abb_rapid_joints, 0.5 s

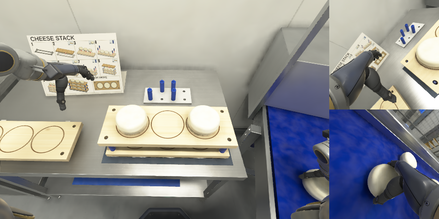R joints 101 75 -115 94 41 -85 125, 254 -571 8, 1 4 -100, -44 -90 -4, 96, tips 15 -10 123, 21 112 120, 4 110 122, -13 107 121, -28 106 101. L joints 76 93 -79 106 88 -64 14, 482 286 257, -1 0 -100, -95 31 1, 96, tips 15 25 116, 21 -119 116, 4 -119 117, -12 -120 113, -28 -115 94. Torso joints 583. Base. Head 0 52. Camera 108 -2 637, 62 0 -78, 0 -100 0
T_ROB_R: MoveAbsJ [100.8,74.7,-115.3,94.4,40.9,-85.4,124.7], vmax, fine, tool0;
T_ROB_R: g_MoveTo 96.0;
T_ROB_R: Set_thumb [15.5,-9.7,123.1];
T_ROB_R: Set_index [21.5,112.2,119.5];
T_ROB_R: Set_middle [3.5,110.3,122.3];
T_ROB_R: Set_ring [-12.8,106.6,121.2];
T_ROB_R: Set_little [-28.3,105.6,101.4];
T_ROB_L: MoveAbsJ [75.8,93.1,-78.7,105.8,87.8,-64.3,14.0], vmax, fine, tool0;
T_ROB_L: g_MoveTo 96.0;
T_ROB_L: Set_thumb [14.9,25.0,115.6];
T_ROB_L: Set_index [21.2,-118.6,116.0];
T_ROB_L: Set_middle [3.8,-119.2,117.2];
T_ROB_L: Set_ring [-12.4,-120.1,113.3];
T_ROB_L: Set_little [-28.0,-115.5,93.8];
Set_torso [582.6];
Set_base [0.0,0.0,0.0];
Set_head [-0.1,51.5];

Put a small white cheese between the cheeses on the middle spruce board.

T_ROB_R: MoveAbsJ [102.0,80.5,-110.5,99.7,46.0,-90.0,122.7], vmax, fine, tool0;
T_ROB_R: g_MoveTo 91.8;
T_ROB_R: Set_thumb [15.6,22.5,126.5];
T_ROB_R: Set_index [20.5,93.4,125.0];
T_ROB_R: Set_middle [4.7,98.4,124.3];
T_ROB_R: Set_ring [-11.8,102.2,122.3];
T_ROB_R: Set_little [-28.3,105.5,101.5];
T_ROB_L: MoveAbsJ [75.8,93.0,-78.7,105.9,87.7,-64.2,14.0], vmax, fine, tool0;
T_ROB_L: Set_thumb [14.9,25.2,115.5];
T_ROB_L: Set_index [21.3,-119.1,115.7];
T_ROB_L: Set_middle [4.2,-119.8,116.5];
T_ROB_L: Set_ring [-12.4,-120.1,113.2];
T_ROB_L: Set_little [-28.3,-116.7,92.6];
Set_base [-0.1,0.0,0.0];
Set_head [0.1,51.6];
